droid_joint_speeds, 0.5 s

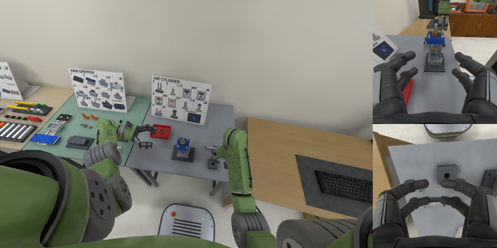R joints -9 -22 44 87 127 140 47, 411 -144 94, 0 1 -100, 4 100 1, 18, tips 18 -17 130, 18 17 131, -18 17 131, -18 -17 131. L joints 39 17 43 9 134 -165 41, 461 259 160, 0 -97 -26, -100 0 0, 72, tips 18 44 147, 18 -44 147, -18 -43 147, -18 44 146. Torso joints 814. Base. Camera 105 12 832, 58 8 -81, 14 -99 0

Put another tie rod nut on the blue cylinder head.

[0.27, 0.16, -0.32, -0.12, 0.33, -0.48, -0.02, 0.86, 0.000, 0.000, 0.000, 0.000, 0.000, 0.000, 0.000, 0.000, 0.000, 0.000, 0.000, 0.000, 0.00, 0.00, 0.00, 0.00, 0.00, 0.00, 0.00, 0.43, 0.000, 0.000, 0.000, 0.000, 0.000, 0.000, 0.000, 0.000, 0.000, 0.000, 0.000, 0.000, 0.000, 0.000, 0.000, 0.000]
